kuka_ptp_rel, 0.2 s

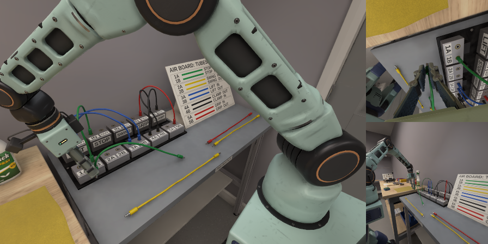R joints -46 43 -18 83 -2 68 130, 490 240 106, -4 -31 -95, 99 -12 0, 11. Torso joints 368. Base. Camera 42 395 518, 53 -67 -52, -77 -64 4

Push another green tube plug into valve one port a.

PTP_REL {A1 0.61, A2 8.18, A3 0.20, A4 -14.06, A5 -3.60, A6 7.29, A7 -4.93}
GRIP(0.0)
